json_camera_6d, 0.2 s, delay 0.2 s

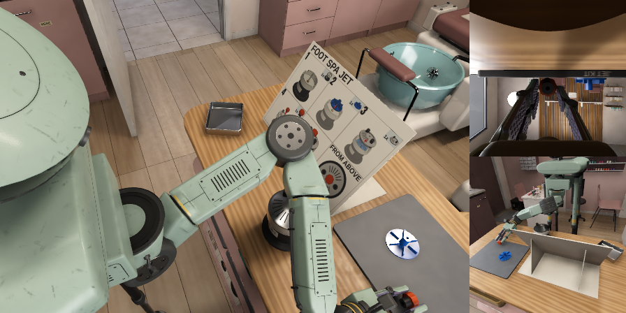R 371 312 673, 90 -3 44, -32 -72 61, 32. Base. Camera 752, 0 -65 -76
{"arm": {"position": [0.371, 0.312, 0.673], "rotation": [-0.298, 0.692, 0.658, -0.324, -0.722, 0.612], "gripper": 0.032}, "base": [0.000, 0.000, 0.000]}

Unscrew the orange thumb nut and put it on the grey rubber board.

{"arm": {"position": [0.371, 0.312, 0.674], "rotation": [-0.295, 0.692, 0.658, -0.324, -0.721, 0.613], "gripper": 0.048}, "base": [0.000, 0.000, 0.000]}
